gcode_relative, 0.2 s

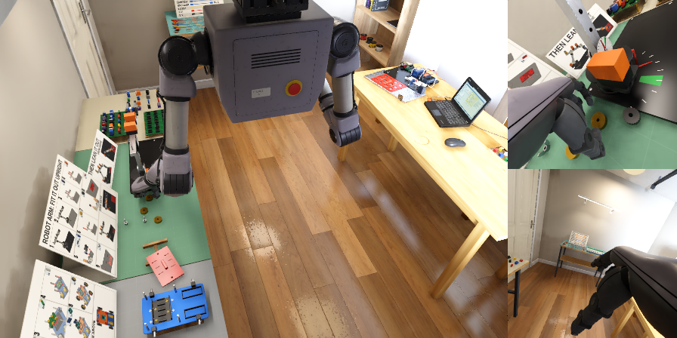R 473 -277 1246, 43 27 -86, 90 -22 38, 96, tips 15 -12 123, 26 105 124, 5 106 125, -16 106 122, -40 102 103. L 251 430 842, 0 0 -100, -57 -82 0, 27, tips 15 -17 108, 23 -75 110, 5 -43 74, -11 -40 66, -27 -37 60. Base. Camera -835 262 1947, 70 -19 -69, -27 -96 0

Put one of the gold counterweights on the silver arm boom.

T2 G91 G1 X0.6 Y-0.6 Z-11.9 A0.0 B0.0 C0.0 S26.5
